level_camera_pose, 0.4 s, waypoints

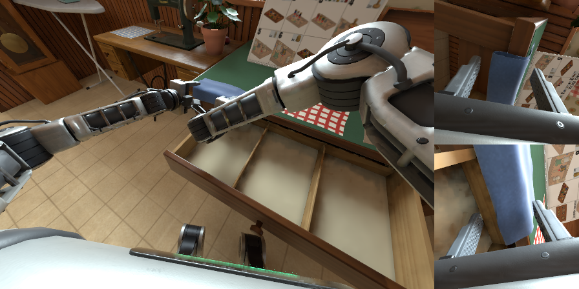R 64 338 428, 50 35 80, 18 -94 29, 70. L -87 336 526, 50 34 80, 18 -94 29, 70. Base. Head 8 52. Camera 1101, 0 79 62, 100 0 0
R516584357550535580518406529070 L478584382550534580518406529070 B500500500 E500500

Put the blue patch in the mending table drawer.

R520584363550535580518406529070 L482584387550534580518406529070 E499500
